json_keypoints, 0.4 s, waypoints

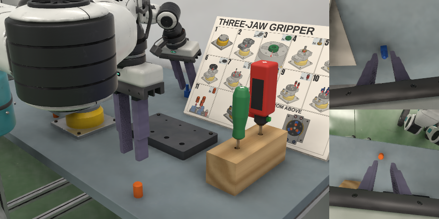R 303 -291 94, 1 0 -100, -24 97 -1, 33. L 692 112 38, 36 16 -92, -41 91 0, 33. Base. Camera 53 -853 414, 46 81 -37, 86 -50 -3
{"right": {"points": [302.4, -290.8, 214.2, 309.7, -317.1, 94.3, 296.7, -265.3, 94.0]}, "left": {"points": [648.7, 92.4, 148.1, 681.0, 135.9, 37.8, 702.8, 87.3, 37.9]}, "base": [0.0, 0.0, 0.000]}

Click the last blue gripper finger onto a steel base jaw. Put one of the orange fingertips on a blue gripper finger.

{"right": {"points": [301.6, -305.3, 172.6, 307.5, -331.9, 52.7, 294.5, -280.1, 52.5]}, "left": {"points": [646.8, 92.5, 133.7, 679.6, 135.8, 23.4, 701.0, 87.0, 23.5]}, "base": [-0.1, 0.0, 0.000]}
